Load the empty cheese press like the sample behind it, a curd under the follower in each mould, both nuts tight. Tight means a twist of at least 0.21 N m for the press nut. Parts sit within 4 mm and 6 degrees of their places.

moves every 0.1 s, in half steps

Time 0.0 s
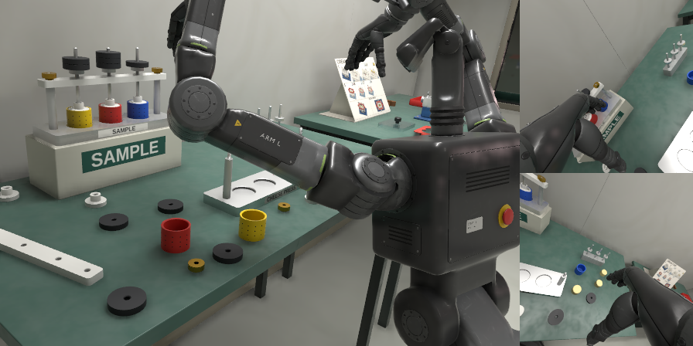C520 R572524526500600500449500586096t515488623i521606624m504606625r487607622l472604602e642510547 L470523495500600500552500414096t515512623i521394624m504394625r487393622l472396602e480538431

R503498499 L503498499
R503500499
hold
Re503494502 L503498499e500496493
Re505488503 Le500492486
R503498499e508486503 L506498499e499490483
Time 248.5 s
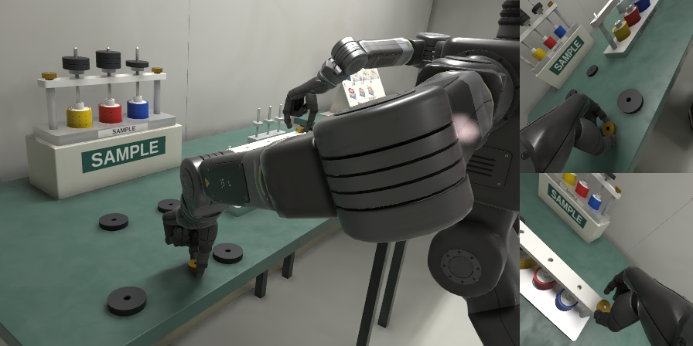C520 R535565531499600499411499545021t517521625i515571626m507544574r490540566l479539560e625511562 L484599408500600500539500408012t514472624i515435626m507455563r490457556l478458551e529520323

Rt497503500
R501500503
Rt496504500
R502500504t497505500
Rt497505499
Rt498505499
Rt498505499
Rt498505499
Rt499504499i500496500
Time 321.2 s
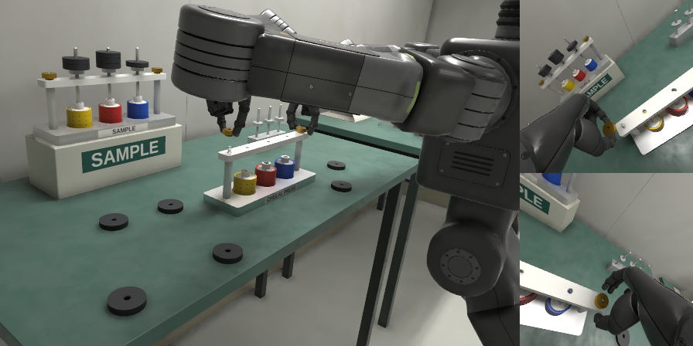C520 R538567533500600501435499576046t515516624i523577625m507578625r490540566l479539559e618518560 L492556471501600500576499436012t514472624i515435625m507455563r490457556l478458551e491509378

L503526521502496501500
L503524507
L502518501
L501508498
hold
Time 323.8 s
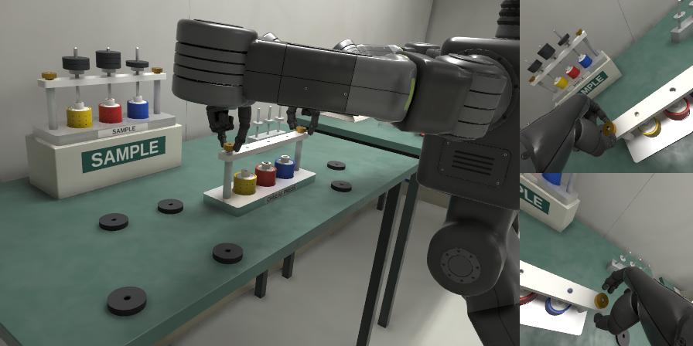C520 R538567533500600501435499576046t515516624i523577625m507578625r490540566l479539559e618517560 L492565474500600501577500437012t515472624i515435625m507455563r490457556l478458551e491512382

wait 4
Lt501496499i501504499m500500501r500500501l500500501
Lt500504500i500496500m500500502r500501502
Lt500505500i500495500m500500503r500501502l500501502
L501498498m500500503r500501502l501501502
Lt500502500r500500502l501501502
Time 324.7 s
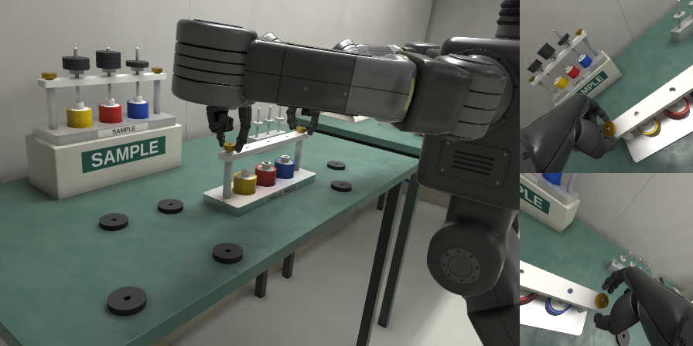C520 R538567533500600501435499576046t515516624i523577625m507578625r490540566l479539559e618517560 L492565474501600500578500437019t514476624i515431626m507455565r490458558l478459553e491512382

Lm500500502r500500502
Lt500499500i500502500l500500501
Lt500495499i500506499m500500502r500500501l500500501
Lt501489499i501511499r500500501
Lt501487498i502513498
Lt498489498i502512498r500500501
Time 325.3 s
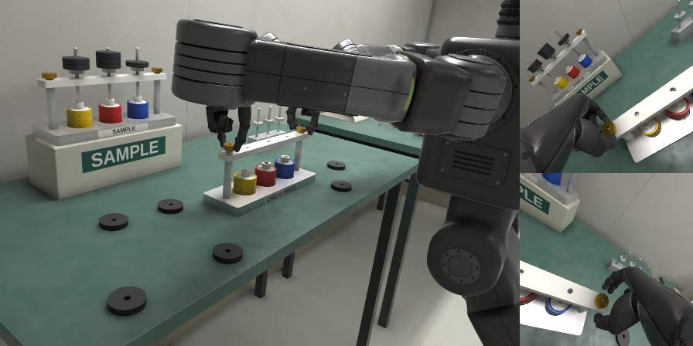C520 R538567533500600501435499576046t515516624i523577625m507578625r490540566l479539559e618517560 L492565474501600500578500437013t515472624i515435626m507455568r490458560l478459554e491512382

Li502511497l501500501
Lt497489498i503511497
Lt496488498i504512497m500500501
Lt496487498i505512497
Lt497486498i505513497
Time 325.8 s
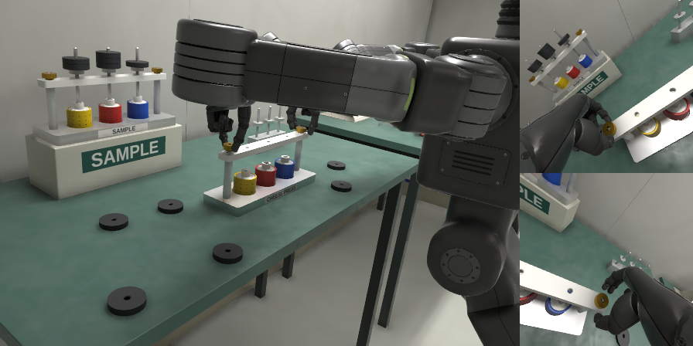C520 R538567533500600501435499576046t515516624i523577625m507578625r490540566l479539559e618517560 L492565474501600500578500437011t509471624i520436626m507455569r490458561l479459555e491512382

Lt498486498i504514497
Lt499485498
Li499513496
Lt497497500i502502500
Lt496501500i504499500
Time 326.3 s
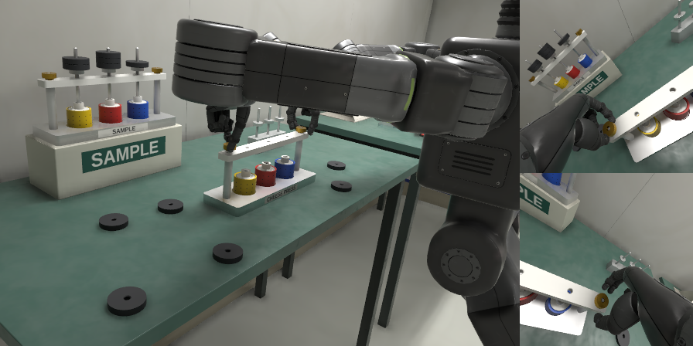C520 R538567533500600501435499576046t515516624i523577625m507578625r490540566l479539559e618518560 L492565474501600500578500437004t500466624i528441626m507455569r490458561l479459555e491512382

Li504498500
Lt501505500i500495500
Lt508507500i493493500
Lt514508500i487492500
Lt514506499i486495499
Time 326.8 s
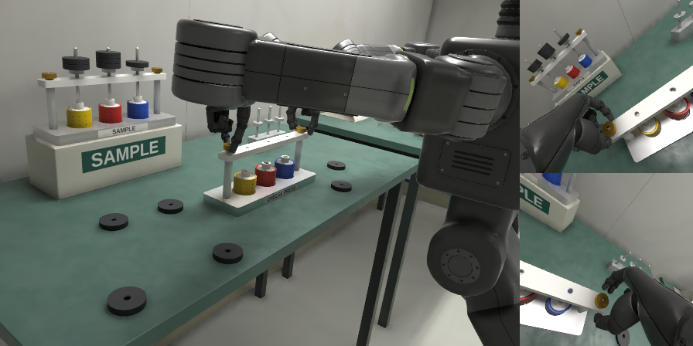C520 R538567533500600501435499576046t515516624i523577625m507578625r490540566l479539559e618517560 L492565474501600500578500437014t506473625i524433626m507455569r490458561l479459555e491512382

Lt509500499i491501499
Lt504493499i497508499
Lt501488498i500512498
Lt499488498i502512498
Lt498489498i502512497
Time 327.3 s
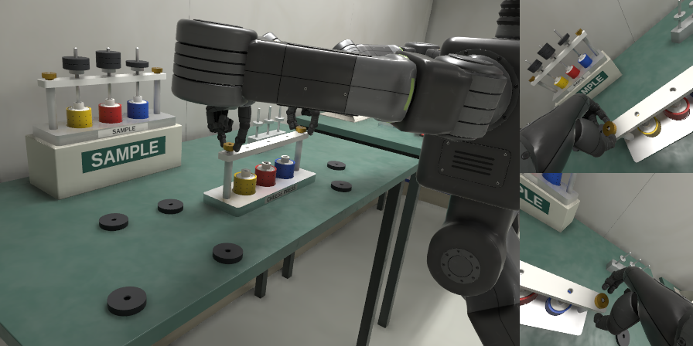C520 R538567533500600501435499576046t515516624i523577625m507578625r490540566l479539559e618517560 L492565474501600500578500437013t514473624i515434626m507455569r490458561l479459555e491512382

Li503512497
Lt497488498i503512497
Lt497487498i505512497
Lt497486498i505513497
Lt498486498i504514497
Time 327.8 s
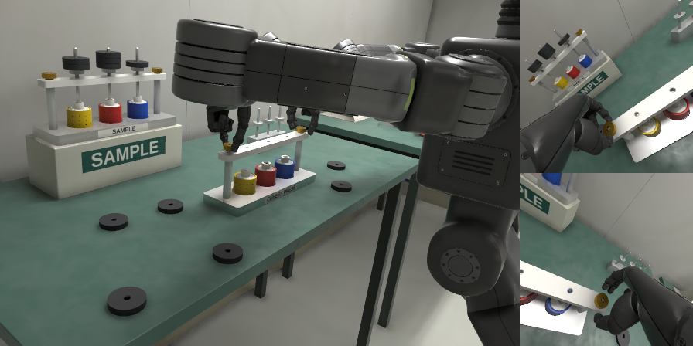C520 R538567533500600501435499576046t515516624i523577625m507578625r490540566l479539559e618517560 L492565474501600500578500437011t508471625i521436626m507455569r490458561l479459555e491512382

Lt499486498i502514497
Lt500486498
Lt497496499i503503499
Lt496499500i503500500
Lt496501500i504498500
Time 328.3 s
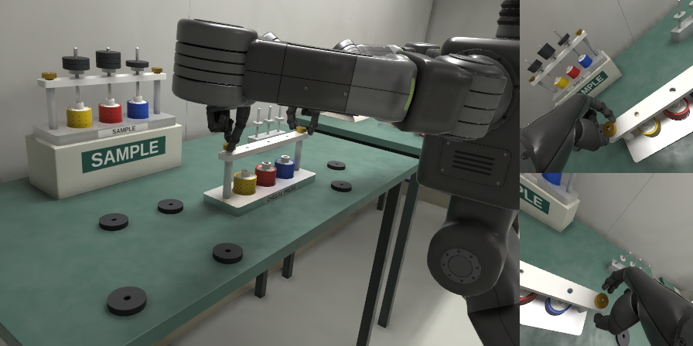C520 R538567533500600501435499576046t515516624i523577625m507577625r490540566l479539559e618518560 L492565474501600500578500437004t500467624i529441626m507455569r490458561l479459555e491512382

Lt499503500i501497500
L503498499t505506500i496494500
Lt512508500i489492500
Lt515507500i486493500
Lt511503499i489498499
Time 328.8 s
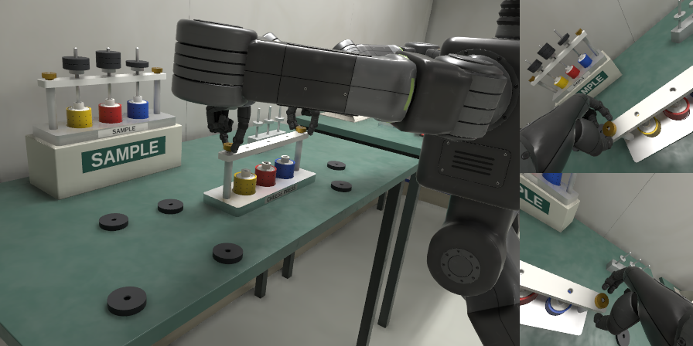C520 R538567533500600501435499576046t515516624i523577625m507578625r490540566l479539559e618517560 L492565474501600500578500437015t506473624i523433626m507455569r490458561l479459555e491512382

Lt506496499i495505499
Lt502490498i499511498
Lt502488498i501513498
Lt499489498
Lt498489498i502511497
Lt498488498i504512497
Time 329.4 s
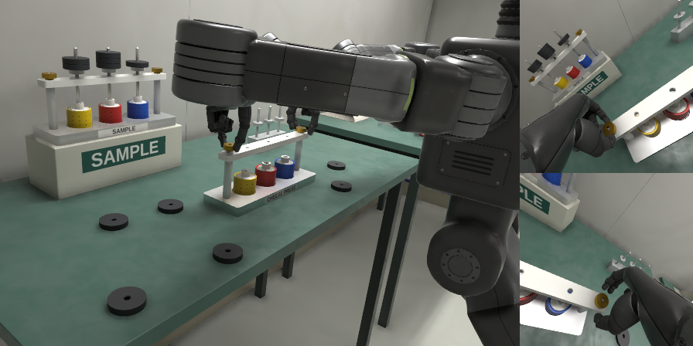C520 R538567533500600501435499576046t515516624i523577625m507578625r490540566l479539559e618517560 L492565474501600501577500437013t513473624i515435626m507455569r490458561l479459555e491512382

Lt497488498i505512497
Lt496487498i505513497
Lt497486498i504513497
Lt498485498i503514497
Lt500485498
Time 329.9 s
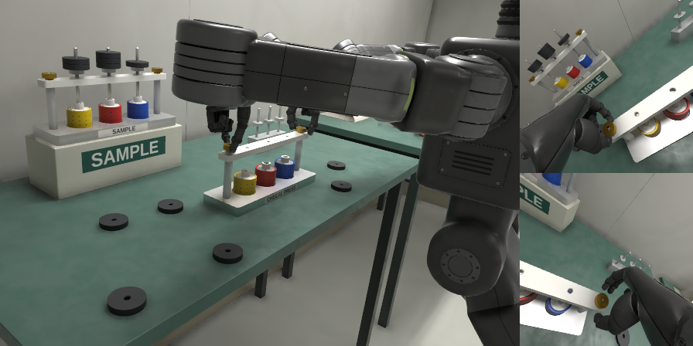C520 R538567533500600501435499576046t515516624i523577625m507578625r490540566l479539559e618517560 L492565474501600500578500437008t504469624i525438626m507455569r490458561l479459555e491512382

Li499513496
Lt497498500i503501500
Lt495501500i504499500
Lt497502500i503497500
Lt502505500i498495500
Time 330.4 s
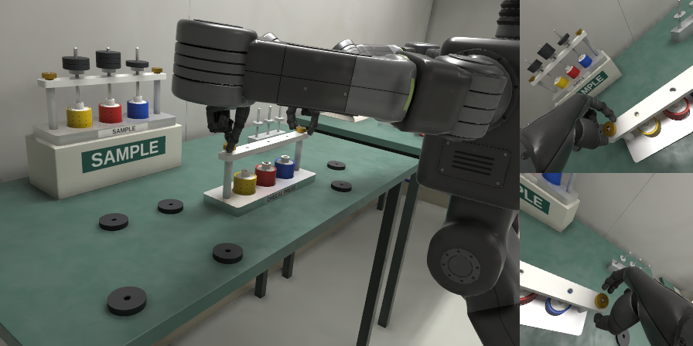C520 R538567533500600501435499576046t515516624i523577625m507578625r490540566l479539559e618518560 L492565474501600500578500437006t497468624i531440626m507455569r490458561l479459555e491512382

Lt509508500i491492500
Lt514508500i486493500
Lt514504499i488496499
Lt509499499i493502499
Lt504492498i498509498
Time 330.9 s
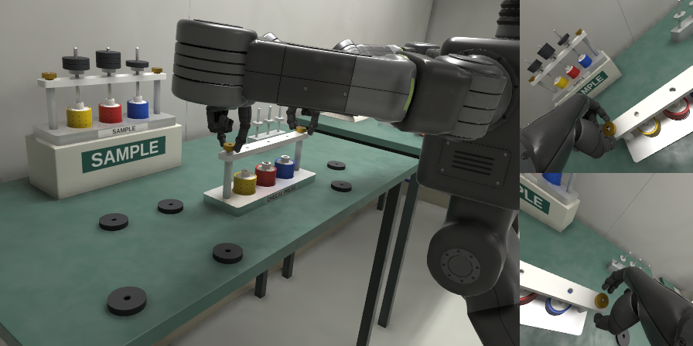C520 R538567533500600501435499576046t515516624i523577625m507578625r490540566l479539559e618517560 L492565474501600500578500437016t514475624i516432625m507455569r490458561l479459555e491512382

Lt501488498i500512498
Lt498489498i501512498
Lt498489498i502511497
Lt497489498i503512497
Lt497488498i505512497
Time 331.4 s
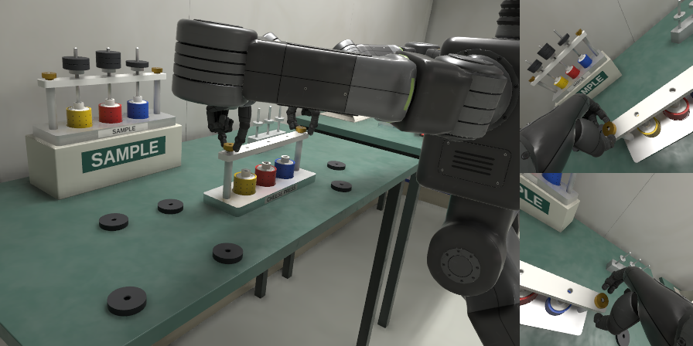C520 R538567533500600501435499576046t515516624i523577625m507578625r490540566l479539559e618517560 L492565474501600501578500437012t513472624i516435626m507455569r490458561l479459555e491512382

Lt496487498i505512497
Lt497486498i505513497
Lt497486498i503513497
Lt499485498i502514497
hold
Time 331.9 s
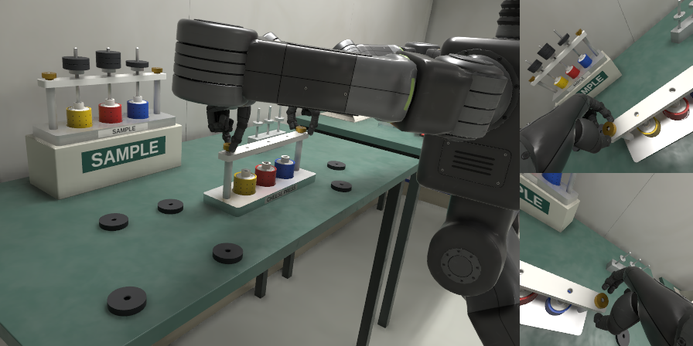C520 R538567533500600501435499576046t515516624i523577625m507578625r490540566l479539559e618517560 L492565474501600500578500437006t503469624i526439626m507455569r490458561l479459555e491512382

Lt497497500i503503500
Lt496500500i504499500
Lt496501500i504498500
Lt500503500i501496500
Lt506507500i494493500
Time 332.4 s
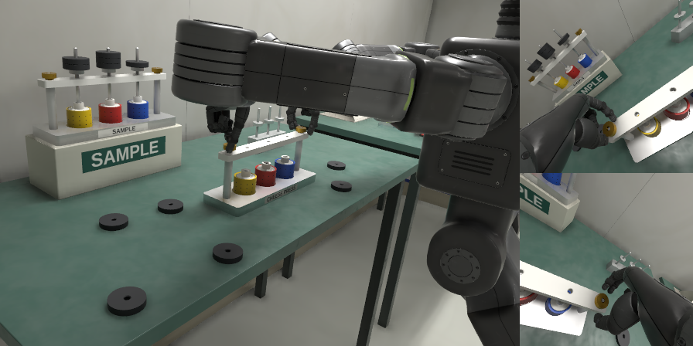C520 R538567533500600501435499576046t515516624i523577625m507578625r490540566l479539559e618518560 L492565474501600500578500437006t497468624i531439626m507455569r490458561l479459555e491512382

Lt513508500i488492500
L503498499t515507500i486494500
Lt510501499i490499499
Lt505494499i495506499
Lt502489498i500512498
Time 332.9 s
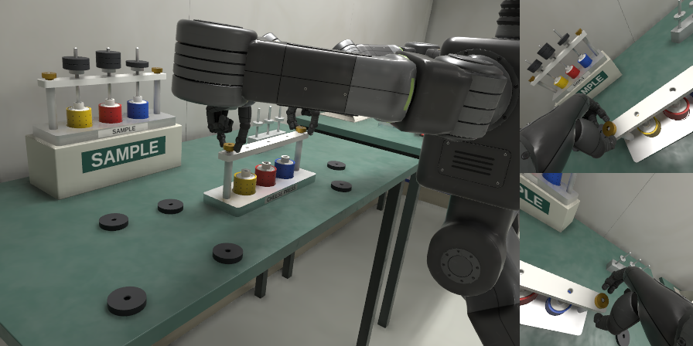C520 R538567533500600501435499576046t515516624i523577625m507578625r490540566l479539559e618517560 L492565474501600500578500437015t514474624i515433625m507455569r490458561l479459555e491512382

Lt501488498i501513498
Lt499489497i502512497
Lt498489498i503512497
Lt497488498i504512497
Lt497487498i505512497
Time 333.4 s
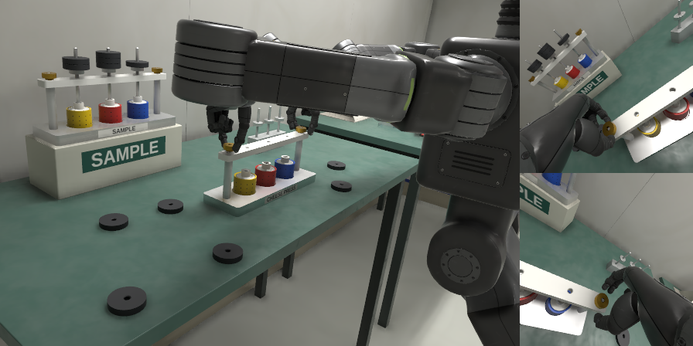C520 R538567533500600501435499576046t515516624i523577625m507578625r490540566l479539559e618517560 L492565474501600500578500437012t511472624i518435626m507455569r490458561l479459555e491512382

Lt497486498i505513497
Lt497486498
Lt498485498i502514497
Lt500485498
Li500513496
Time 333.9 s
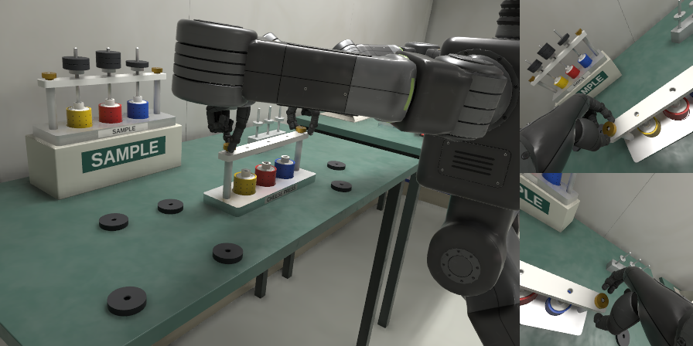C520 R538567533500600501435499576046t515516624i523577625m507577625r490540566l479539559e618517560 L492565474501600500578500437005t501467624i527440626m507455569r490458561l479459555e491512382

Lt497499499i504501499
Lt496501500i505499500
Lt497503500i502496500
Lt503506500i497494500
Lt511508500i490492500
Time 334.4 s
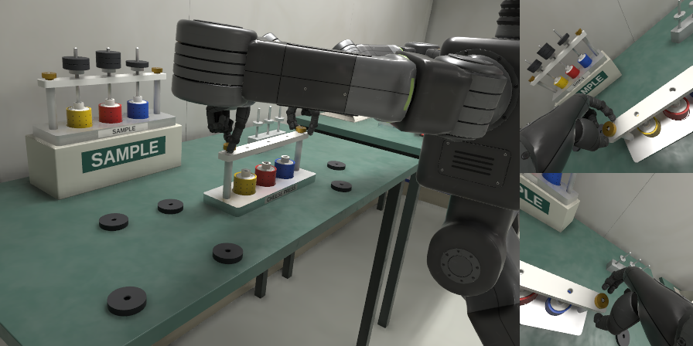C520 R538567533500600501435499576046t515516624i523577625m507578625r490540566l479539559e618517560 L492565474501600500578500437010t500470624i529436626m507455569r490458561l479459555e491512382

Lt515507500i486493500
Lt512504500i488497500
Lt507497499i494504499
Lt503491498i498510498
Lt502487498i501513498
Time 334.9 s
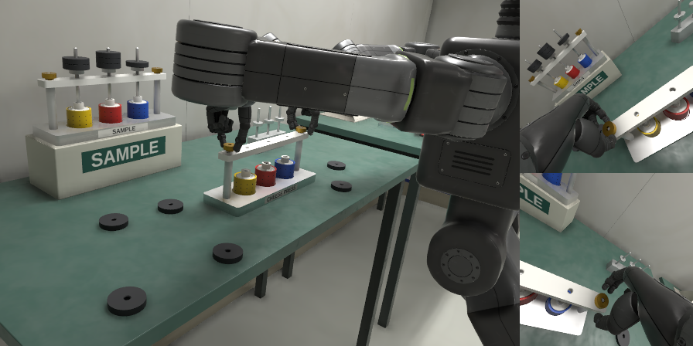C520 R538567533500600501435499576046t515516624i523577625m507577625r490540566l479539559e618517560 L492565474501600500578500437013t514473624i515434625m507455569r490458561l479459555e491512382

Lt499489498i502512498
Lt498489498
Lt497489498i503512497
Lt497488497i504512496
Lt497487497i505513496
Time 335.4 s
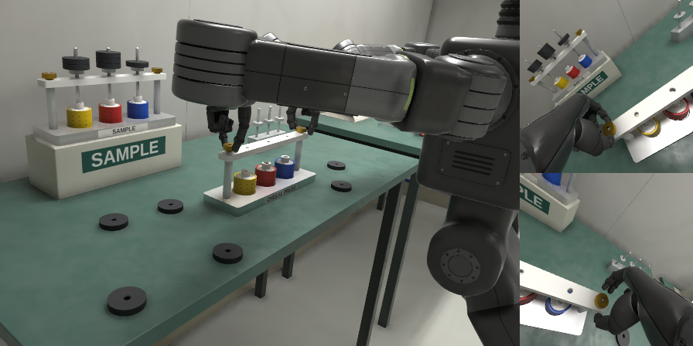C520 R538567533500600501435499576046t515516624i523577625m507578625r490540566l479539559e618517560 L492565474501600501578500437011t510472624i519436626m507455569r490458561l479459555e491512382

Lt497486498i505513497
Lt498485498i503513497
Li501513497
Lt501486498i499513496
Lt497498500i503502500
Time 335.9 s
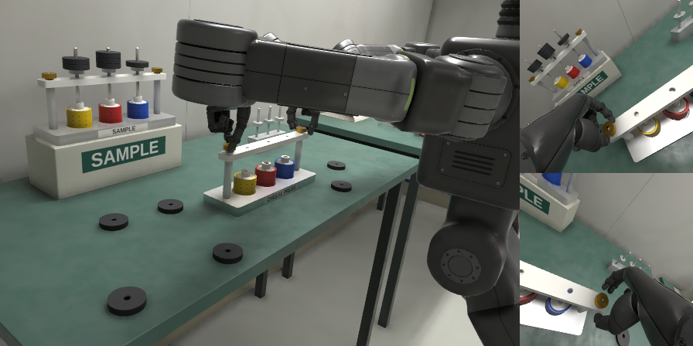C520 R538567533500600501435499576046t515516624i523577625m507577625r490540566l479539559e618517560 L492565474501600500578500437005t502467624i527440626m507455569r490458561l479459555e491512382

Lt495500500i504499500
Lt497502500i504498500
Lt501504500i500495500
Lt508507500i493492500
Lt514508500i487492500
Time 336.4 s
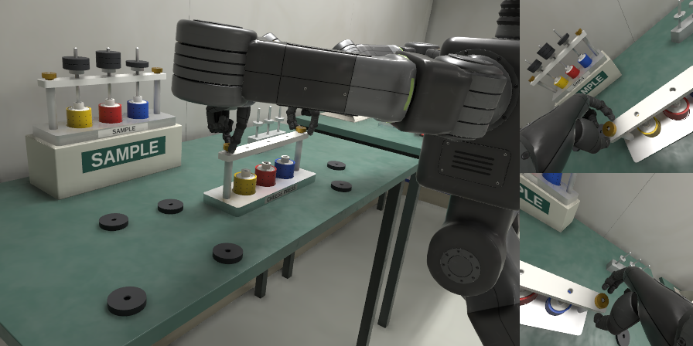C520 R538567533500600501435499576046t515516624i523577625m507577625r490540566l479539559e618518560 L492565474501600500578500437012t503472624i527434626m507455569r490458561l479459555e491512382

Lt514506500i486495500
Lt509500499i491501499
Lt504493499i496508499
Lt502488498i500512498
Lt499488498i502513498
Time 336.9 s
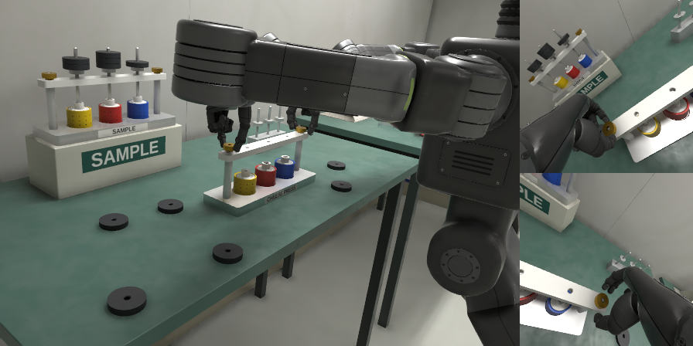C520 R538567533500600501435499576046t515516624i523577625m507577625r490540566l479539559e618517560 L492565474501600500578500437013t514473624i515434626m507455569r490458561l479459555e491512382

hold
Lt498489498i503512497
L501500498t497488498i504512497
Lt496487497i504512496
Lt496486497i504513496
Lt497485498i504513497
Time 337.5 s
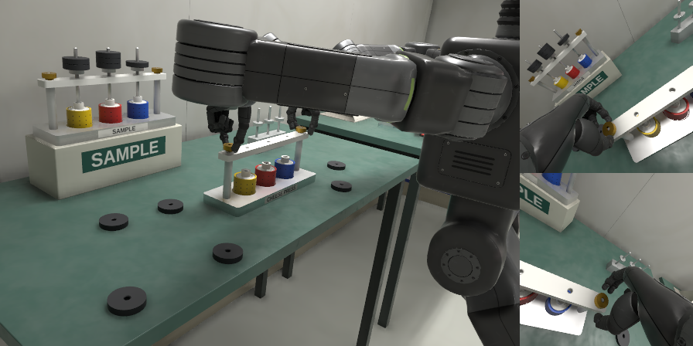C520 R538567533500600501435499576046t515516624i523577625m507578625r490540566l479539559e618517560 L492565474501600501578500437011t508471624i521436626m507455569r490458561l479459555e491512382

Lt498485498i503514497
Lt500485498
Lt497496500i503503500
Lt496499500i503500500
Lt496501500i504498500
